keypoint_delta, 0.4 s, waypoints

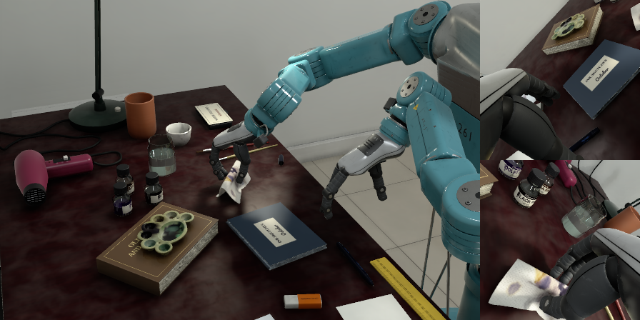R -22 666 1090, 0 100 0, -88 0 47, 27, tips 15 26 124, 21 68 125, 4 68 125. L 207 593 878, 0 100 0, 93 0 37, 96, tips 15 12 123, 21 -106 124, 4 -106 125. Camera 698, 0 50 87, 100 0 0

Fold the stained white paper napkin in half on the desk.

R475501509552481476553504471t500500500i500499500m500500500
